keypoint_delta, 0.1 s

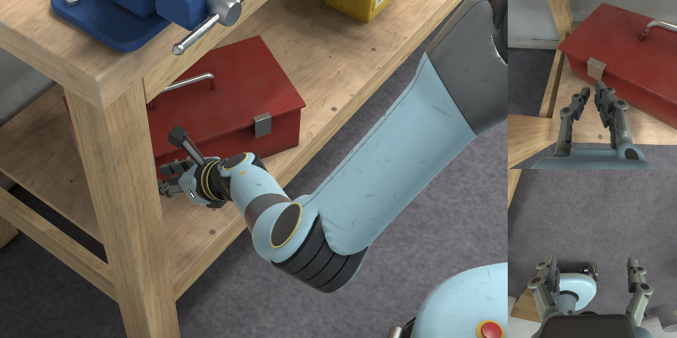R 688 958 1237, 1 100 -9, 99 0 12, 104. L -154 1157 889, -62 62 48, 61 0 79, 10. Camera 1276, 0 78 62, 100 0 0

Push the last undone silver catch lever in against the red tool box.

R500500500 L539490483524499532476499469
